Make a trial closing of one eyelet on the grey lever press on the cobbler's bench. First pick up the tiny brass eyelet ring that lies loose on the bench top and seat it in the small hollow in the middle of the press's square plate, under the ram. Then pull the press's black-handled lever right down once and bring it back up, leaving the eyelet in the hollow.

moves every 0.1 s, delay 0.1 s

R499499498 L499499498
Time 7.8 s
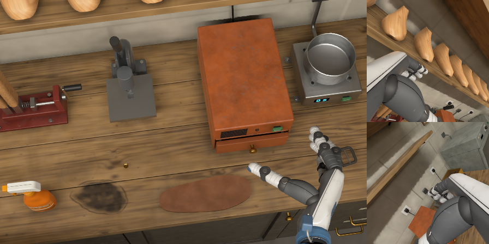C568 R548779344448534579585513551136t521485675i530648677m506649678r482650673l460647646e540855230 L336759368594520528529500404136t521515675i530352677m506351678r482350673l460353646e212810267

Ri499500500m500497500
Ri497500500m500473498r500485502l500497502
R499498499i494500500m501438479r501441491l502469509
Ri493500499m502425446r502417458l509424494
Rm503447440r503432425l510415454
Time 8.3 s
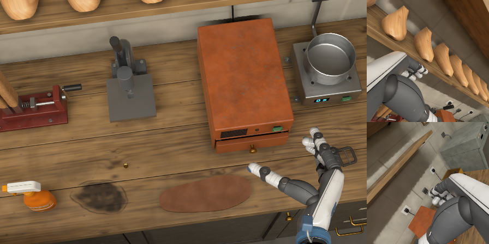C568 R548779344448534579585513551126t521485675i526648677m506614673r482624674l461637651e540855230 L336759368594521528529500404136t521515675i530352677m506351678r482350673l460353646e212810267

Rm502479459r502471436l506448436
Rm501496485r501495468l501487452
Rm500499491r501500493l500502483
Ri500501500r501500497l501502492
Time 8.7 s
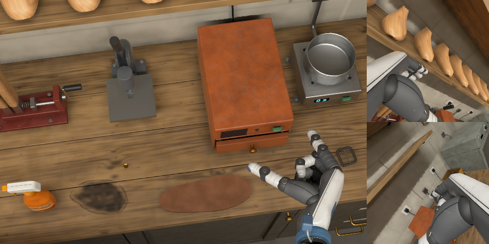C568 R548779344448534579585513551097t521484675i522643678m509562611r485557596l469554590e540855230 L336759368594521528529500404136t521515675i530352677m506351678r482350673l460353646e212810267

R494505500500498499500t500503501i500498500
R486514504499496497500t500507501i500494500
R477525508499493495500t500510501i500491500
R470533511498491494500t500510501i500491500
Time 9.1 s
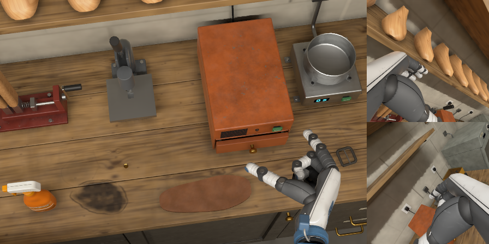C568 R545782345447535577584512553092t522488676i522640678m509562606r486557594l470555585e538856230 L336759368594521528529500404136t521515675i530352677m506351678r482350673l460353646e212810267

R467536512498490493500t499510500i499491500
R466537512497490493500t500510500i500490500
R466538512497490493500t500511500i500490500
R466538512497490493500t500510500i500490500
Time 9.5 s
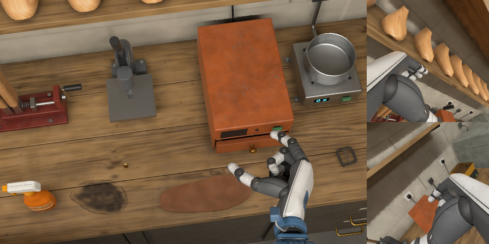C568 R530799351440544567576505565069t521503677i522625678m509562606r486557593l470555585e531864226 L336759368594521528529500404136t521515675i530352677m506351678r482350673l460353646e212810267

R466538512497490493500t500510500i500490500
R466538512497490493500t500510500i500489494
R466538512497490492500t500509499i500489488
R466537512497490492500t500509494i501491483e496502494
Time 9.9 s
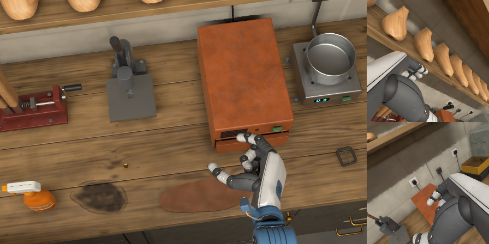C568 R518814355436552557567502574051t521515677i522612677m509562606r486557593l470555585e527867224 L336759368594521528529500404136t521515675i530352677m506351678r482350673l460353646e212810267

R466537512497490493500t500510487i502492485e498501496
R466538513497490493500t501509483i502492491e499502499
R465538513497490493500t500503491i501491497e500501502
R465538513498490493500t501503491i501494499e501500504
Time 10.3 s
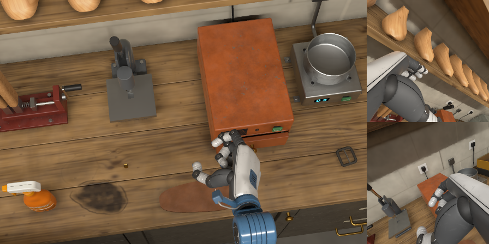C568 R503831360435561544555499583031t522528664i524599657m509562606r486557593l470555585e526868223 L336759368594521528529500404136t521515675i530352677m506351678r482350673l460353646e212810267

R466538512498490493500t501506494i500495500
R466538512497491493500t502509495i501495500
R466537513497491492500t501510499
R465538514498491492500t501508500
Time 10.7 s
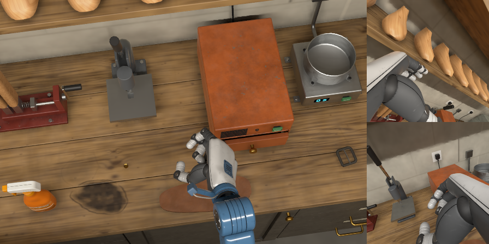C568 R487850366436570530540498592018t524537655i525591657m509561606r486557593l470555585e527867227 L336759368594521528529500404136t521515675i530352677m506351678r482350673l460353646e212810267

R466538513498490493500t501503500
R466538513498490493500t501501500
R466538513497491492500t500502500
R467539512497491492500t500500499i500497499m500501499
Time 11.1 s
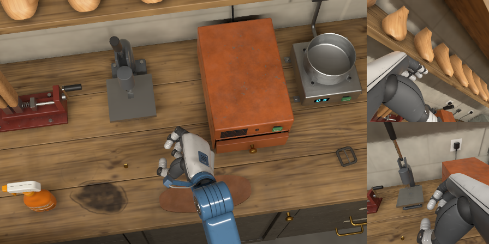C568 R474865371439577519527498596012t525542655i525590657m509561606r486557593l470555585e530867232 L336759368594521528529500404136t521515675i530352677m506351678r482350673l460353646e212810267

R469540511498491493500t500505497i501493497m500500496r499501497l500501497
R471542510498491493500t500501500i500499500m500501500r499500500l501500500
R473544508499493495500i499502501m500500502r500500501l500500501
R476546507
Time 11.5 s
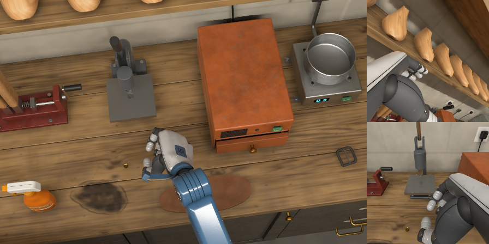C568 R459885376447584506511500599008t525545654i525587656m509562604r486557592l470556584e531868245 L336759368594521528529500404136t521515675i530352677m506351678r482350673l460353646e212810267

R480545504m500500501
R483540503
R488534502
R491528501
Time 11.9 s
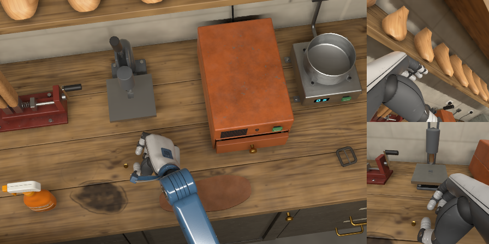C568 R451904378447585505510500600010t525544655i525589657m509562606r486557594l470556585e523875244 L336759368594521528529500404136t521515675i530352677m506351678r482350673l460353646e212810267

R495518500
hold
hold
R501499499
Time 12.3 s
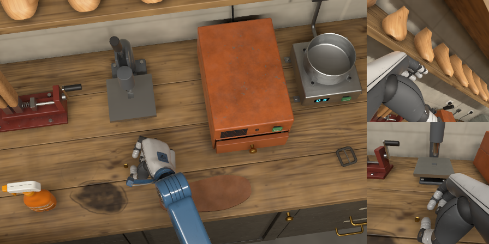C568 R449910378447585505510500599010t525544655i525589657m509562606r486557594l470556585e521877243 L336759368594520528529500404136t521515675i530352677m506351678r482350673l460353646e212810267

hold
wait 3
R501498499
hold
hold
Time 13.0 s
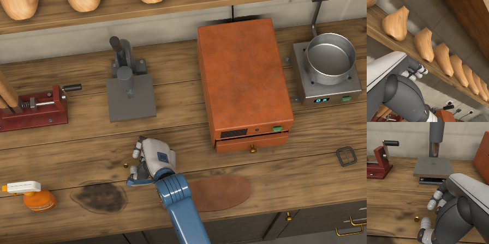C568 R449910378447585506510500599010t525544655i525589657m509562606r486557594l470556585e521877243 L336759368594520528529500404136t521515675i530352677m506351678r482350673l460353646e212810267

R499500499
R492504499
R486509498
R483512498
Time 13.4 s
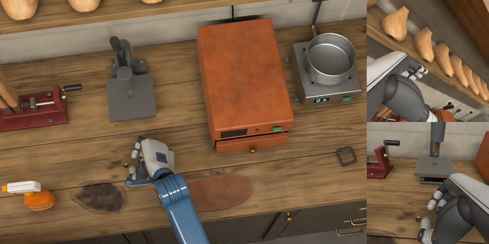C568 R446912378447585506510500599010t525544655i525589657m509562606r486557594l470556585e518879243 L336759368594521528529500404136t521515675i530352677m506351678r482350673l460353646e212810267

R485511499
R491509499
R496507499
hold
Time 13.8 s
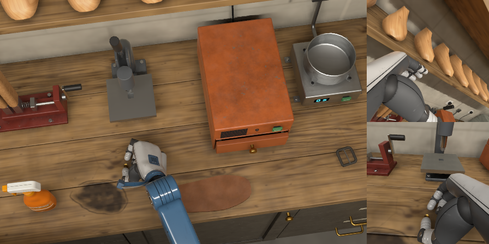C568 R442916378447585505510500599010t525544655i525589657m509562606r486557594l470556585e515881243 L336759368594520528529500404136t521515675i530352677m506351678r482350673l460353646e212810267

hold
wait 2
R500500499
R500501499
R501503499
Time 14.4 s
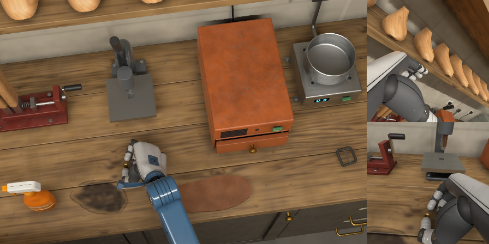C568 R442917378447585506510500599010t525544655i525589657m509562606r486557594l470556585e514881243 L336759368594520528529500404136t521515675i530352677m506351678r482350673l460353646e212810267

R501503500
R500504499
R500504499
R500505499
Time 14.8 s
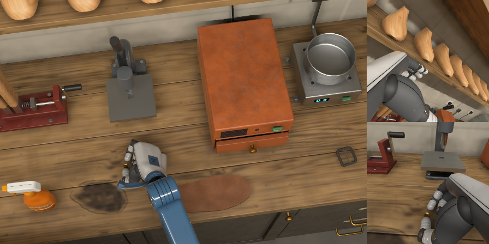C568 R442918378447585506510500599010t525544655i525589657m509562606r486557594l470556585e514882242 L336759368594520528529500404136t521515675i530352677m506351678r482350673l460353646e212810267

R500499499
hold
hold
hold
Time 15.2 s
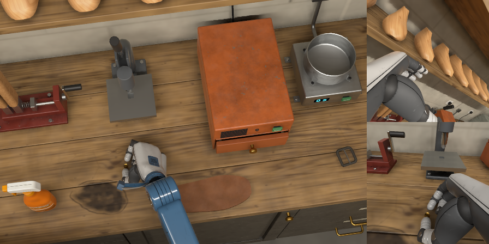C568 R442918378447585506510500599010t525544654i525589656m509562606r486557594l470556585e514882243 L336759368594520528529500404136t521515675i530352677m506351678r482350673l460353646e212810267

hold
Rt499500500
R501499499t499503500i500497500
R501500499t500505500i501495500
Ri501495500
Rt500503500i501495500
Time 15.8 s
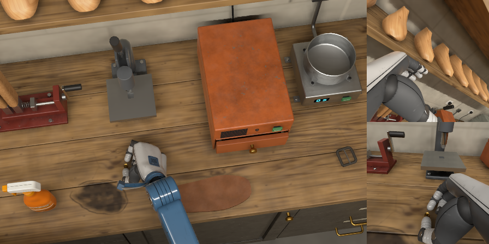C568 R442918378447585506510500599005t525548654i525586657m509562606r486557594l470556585e514882242 L336759368594520528529500404136t521515675i530352677m506351678r482350673l460353646e212810267

Ri500495500
Rt499502500i500495500
Rt499503500i500495500
Rt500504500i501495500
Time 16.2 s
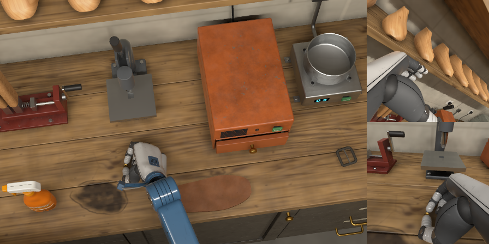C568 R442918378447585506510500599000t525550654i526581657m509562605r486557594l470556585e514882242 L336759368594520528529500404136t521515675i530352677m506351678r482350673l460353646e212810267

Rt500500499i500498499
R500501499t500503498i500497497m500500496r500501497l501500497
Rm500499495r500500496l501501496
R500500499t500504499i501496498m500500495r500500496
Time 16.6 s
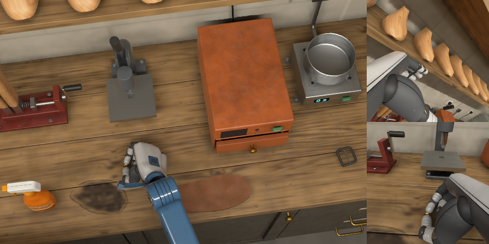C568 R442918378447585506510500599000t525550654i526579656m509561602r486557591l470556582e514882242 L336759368594520528529500404136t521515675i530352677m506351678r482350673l460353646e212810267

Rm500500495r500500496l501501496
Rm500500495r500500496
Rm500500496r500501496l500501497
Rm500500496r499501496l500500497
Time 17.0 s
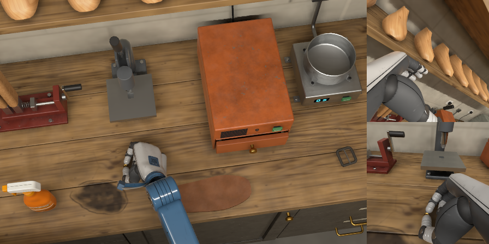C568 R442918378447585506510500599000t525550654i526579657m509561596r486557586l470557578e514882242 L336759368594520528529500404136t521515675i530352677m506351678r482350673l460353646e212810267

Rm500501496l500501497
Rr499501497l500501497
hold
R500498499m500501499r500502499
R500495499
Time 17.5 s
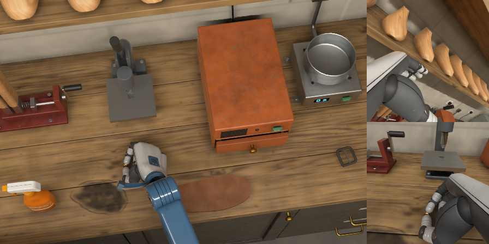C568 R442918378447585506510500599000t525550654i526579657m509562592r486558582l469559574e514882242 L336759368594520528529500404136t521515675i530352677m506351678r482350673l460353646e212810267

R500489500i500497499
R501481501t500503499m500500501r500500501l501500501
R502474506500501500500i500498499m500499503r500500502l501499502
R505469515499503500500m500499504r500499503l501499502
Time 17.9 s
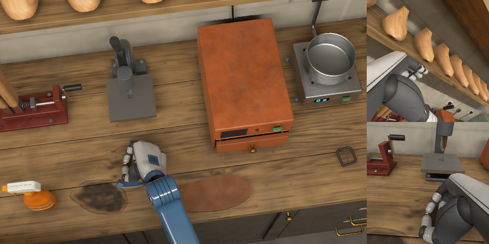C568 R442914378447585506510500599000t525550655i526579657m509563592r486560582l469559574e515881243 L336759368594520528529500404136t521515675i530352677m506351678r482350673l460353646e212810267

R507466526499505500500l500499502
R509467537500507500500t501504498i501497499
R511472544500508499500i501496499
R512479547500508499500m500501499r500501498l501501499
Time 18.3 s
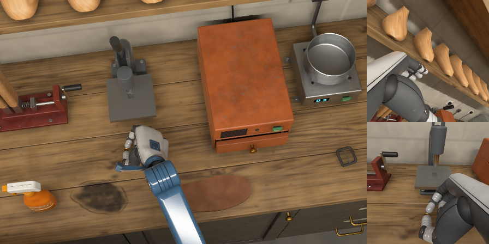C568 R444902389448585509518501598000t525550655i526579657m509562595r486559585l469557577e514882255 L336759368594520528529500404136t521515675i530352677m506351678r482350673l460353646e212810267

R513487549500509500500t500504498m500501498l501501498
R514496550501510500500m500501497r499501497
R513501547501510499500l500500498
R511504541501509499500i500496497
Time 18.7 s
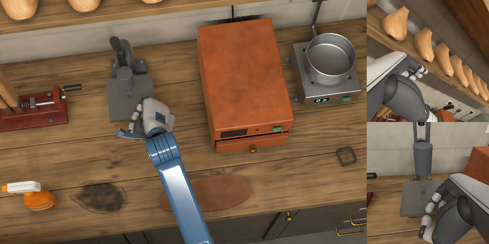C568 R450896410449585514530501596000t525550655i526579658m509563593r486560583l470558575e509884274 L336759368594521528529500404136t521515675i530352677m506351678r482350673l460353646e212810267

R509504535501508499500
R508504527502506499500
R505503519502505500500
R503502508
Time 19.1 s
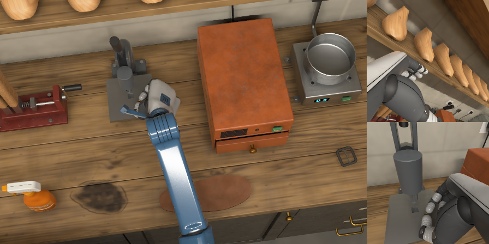C568 R453898426451585519539501592000t525550655i526579657m509563592r485560582l469558574e503884285 L336759368594521528529500404136t521515675i530352677m506351678r482350673l460353646e212810266

hold
Ri501496498
Rt500503499i500497499m500500501r500500501l501500501
R500499499m500499502r500500502l501500502
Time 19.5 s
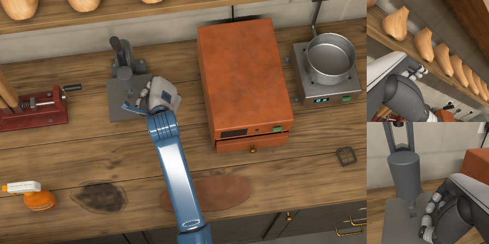C568 R454899429451585522541500591000t525550655i526579657m509563592r485560582l469558574e501885286 L336759368594520528529500404136t521515675i530352677m506351678r482350673l460353646e212810266

R499499500m500499503r500499503
R494500502500500499500l501499502
R487502505500499499500
R483503506
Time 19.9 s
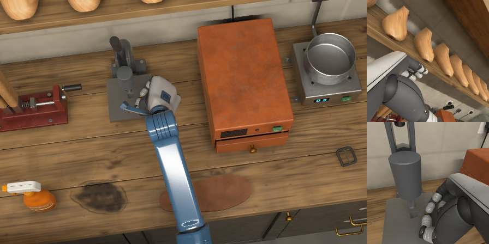C568 R452899429452585521541500591000t524550655i526580657m509562595r486559585l470557577e500885288 L336759368594520528529500404136t521515675i530352677m506351678r482350673l460353646e212810266

R484502507
R487501505t501503499m500500502r500500501
R492500503
R496500501
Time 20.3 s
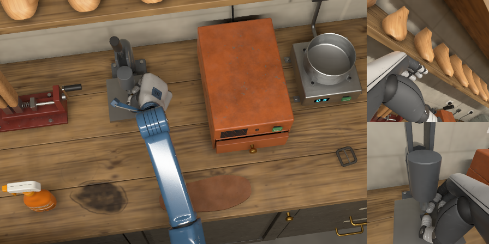C568 R446900432452585521540500591000t525550655i526580657m509562596r486559586l470557577e496886290 L336759368594520528529500404136t521515675i530352677m506351678r482350673l460353646e212810266

hold
Rt499502500i500497499l500500501
Rt499501500i500498499
Rt499501501i500498501m499500509r500499508l501499507
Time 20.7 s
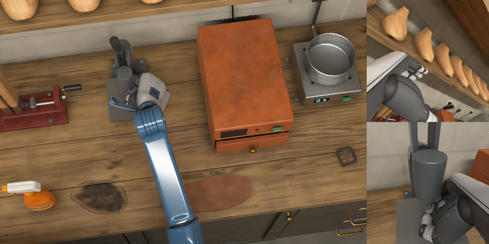C568 R445900433452585521540500591000t525553654i526577656m509562597r486559586l469557578e495886291 L336759368594520528529500404136t521515675i530352677m506351678r482350673l460353646e212810266

Rt500504501i500498501
Rt500504500r500499506
Rt500505500l500500501
Rt500501499i501496498m500501500r500500499l500500499
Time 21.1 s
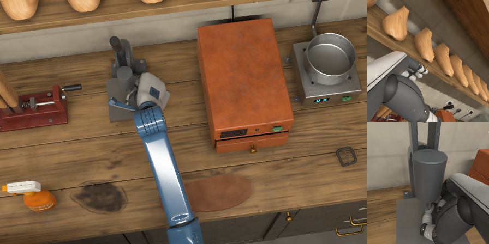C568 R445900433452585521540500591000t524557655i526576658m509561605r486557594l470556584e495886291 L336759368594520528529500404136t521515675i530352677m506351678r482350673l460353646e212810266

Rt500502499i501495498m500500496r500500496l500500496
R501500499m500500495r500500496
R501501498t500503498i500496498m500500495r500500496l501501496
R501502498m500500496r500500496l501501496
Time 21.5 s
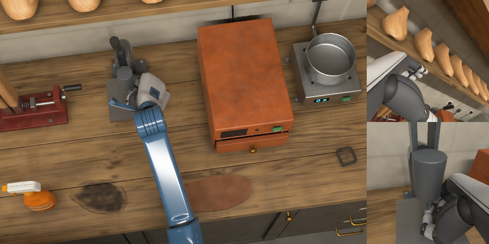C568 R446901432452585521540500591000t524557655i527574657m509562600r486557589l470556580e495886290 L336759368594520528529500404136t521515675i530352677m506351678r482350673l460353646e212810266

R501502499i501496498m500500496r500501496
R501503499500500501500m500500496r500501496l500501497
R500499499500500500500m500500496r500501496l500501497
Rm500501496r500501497
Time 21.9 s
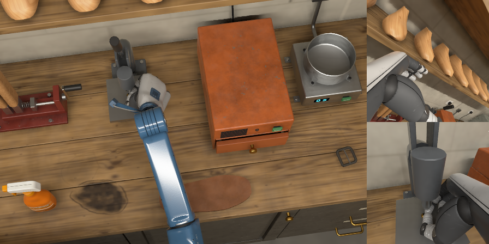C568 R446901432452585521540500591000t525557654i527573657m509562595r486558585l470558576e495886290 L336759368594520528529500404136t521515675i530352677m506351678r482350673l460353646e212810266

Rm500501497r500502498l500501498
R501499499r499502498
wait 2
Ri500497498
Rt500499500i499503499m500500503r500499503l501499502
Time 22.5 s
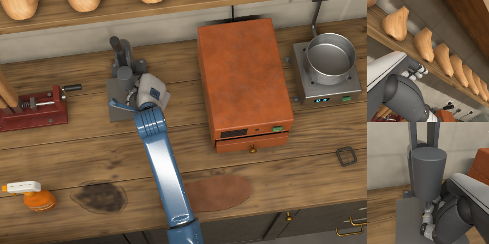C568 R446901432452585521540500591000t524557654i527573657m509563592r485560582l469559574e495886290 L336759368594520528529500404136t521515675i530352677m506351678r482350673l460353646e212810266

Rt500493501i498510500m500499511r500498509l501497508
Rt500490501i498512500m500499507r500499507l500498505
Rt500491501i499509500
Rt500494500m500500503r500500503l500500502
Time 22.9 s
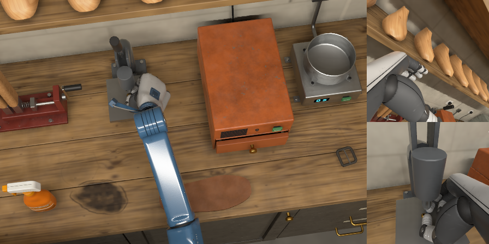C568 R446901432452585521540500591003t525549655i525584657m509562600r486558589l469556580e495886290 L336759368594520528529500404136t521515675i530352677m506351678r482350673l460353646e212810266

Rt500496500
Rr500500503l501500502
Rt499500500m500500503r500499502l501500502
R501497498t500501500r500499502l501500502
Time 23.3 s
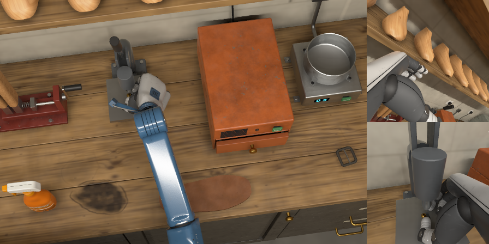C568 R446901432452585521540500591008t525545655i525587656m509562604r486558593l469556583e495886290 L336759368594520528529500404136t521515675i530352677m506351678r482350673l460353646e212810266

R505495497t500502500
R511494494l501499501
R517494490500500501500
R523493484
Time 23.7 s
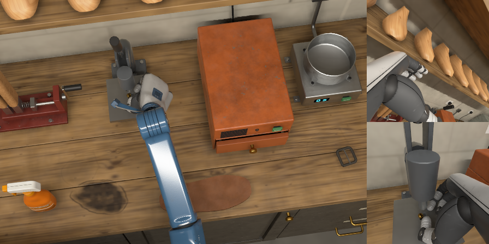C568 R450899430452585521541500591006t525547654i525587656m509561605r486557594l470555584e498886288 L335759368594520528529500404136t521515675i530352677m506351678r482350673l460353646e212810266

R526489478
R523484471
R518481466
R513479464
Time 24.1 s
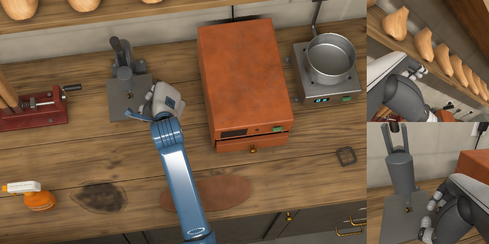C568 R459894419452585522541500591006t525547654i525587656m509562605r486557594l470555584e507884278 L336759368594520528529500404136t521515675i530352677m506351678r482350673l460353646e212810266

R509481469
R504489483
R501497495
hold
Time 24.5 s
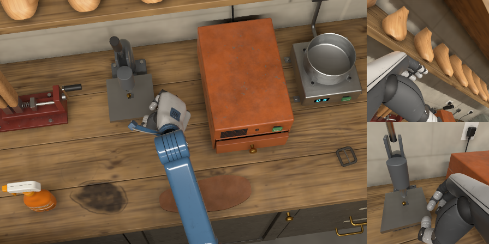C568 R461889411452585522541500591006t525547654i525587656m509562605r486557594l470555584e510883272 L336759368594520528529500404136t521515675i530352677m506351678r482350673l460353646e212810266

hold
R497500501500504500500
R493502503500509500500
R488505505500514500500
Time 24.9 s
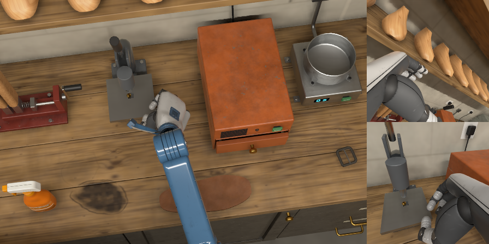C568 R460890412453585524546501589006t525547654i525587656m509562605r486557594l470555584e507885273 L336759368594521528529500404136t521515675i530352677m506351678r482350673l460353646e212810267

R486505508501518500500
R485506509501519500500
R485506509500519500500
R485506509500519500500
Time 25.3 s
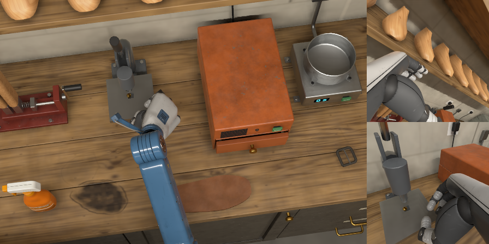C568 R455892417460584536567501574006t525547654i525587656m509562605r486557594l470555584e490892276 L336759368594520528529500404136t521515675i530352677m506351678r482350673l460353646e212810267

R485507509500520499500
R486507509500520499500e456509516
R485506510500519500500e460506517
R486506511501518500500e470501521
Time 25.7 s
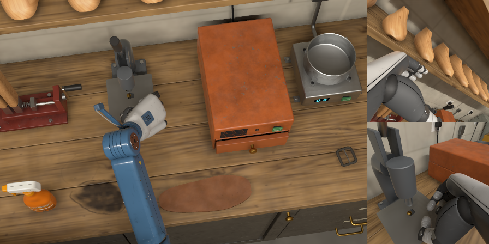C568 R450895421470584545583501555006t525547654i525587656m509562605r486557594l470555584e476896280 L335759368594520528529500404136t521515675i530352677m506351678r482350673l460353646e212810267

R487506513500516500500e481497524
R489506518500511499500e488494526
R491506522500506500500e496492527
R494506520500502500500e501493523
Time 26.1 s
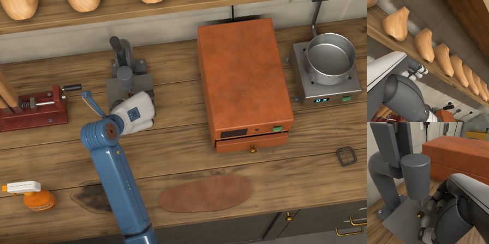C568 R444898429479584550593500538006t525547654i525587656m509562605r486557594l470555584e467895291 L335759368594520528529500404136t521515675i530352677m506351678r482350673l460353646e212810266

R497503515e507492518
R499501508e507494511
hold
hold
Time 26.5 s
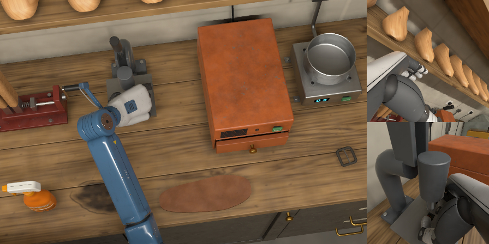C568 R443900434480584550593500538006t525547654i525587656m509562605r486557594l470555584e469893295 L335759368594520528529500404136t521515675i530352677m506351678r482350673l460353646e212810266

hold
hold
R503501500
R506501500
R507501499
